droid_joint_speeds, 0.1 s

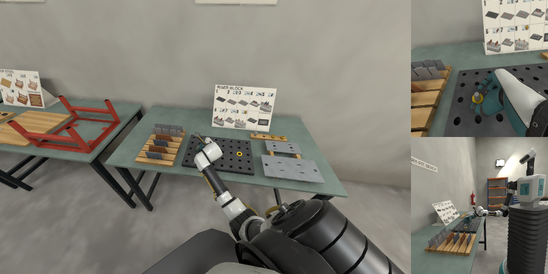R joints 11 9 94 -11 -54 79, 569 -319 24, 56 32 -76, 49 -87 0, 22, tips 15 21 125, 15 73 125, 6 43 73, -10 41 65, -22 40 57. Torso joints 373. Base. Head -32 42. Camera 73 -48 636, 62 -39 -68, -53 -85 1

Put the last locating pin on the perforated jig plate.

[0.09, 0.06, 0.30, 0.11, -0.39, -0.09, 0.77, 0.000, 0.000, 0.000, 0.000, 0.000, 0.000, 0.000, 0.000, 0.000, 0.000, 0.000, 0.000, -0.002, -0.001, 0.014, 0.000, 0.000, 0.000, 0.00, 0.00, 0.00]
